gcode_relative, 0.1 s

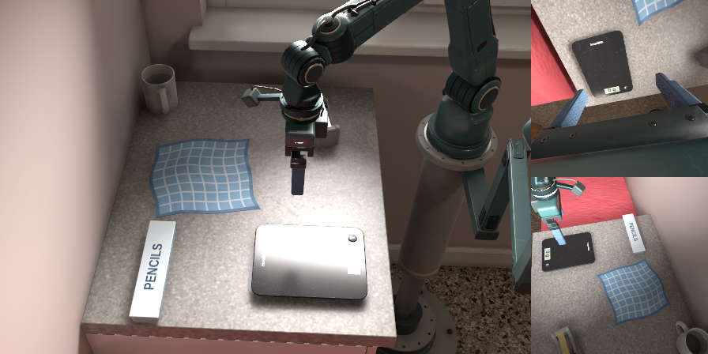R 356 262 1090, 0 0 -100, 0 -100 0, 110. Camera 371 1035 1909, 4 -67 -74, -100 -5 0

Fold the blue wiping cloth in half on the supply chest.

G91 G1 X0.0 Y-0.1 Z0.0
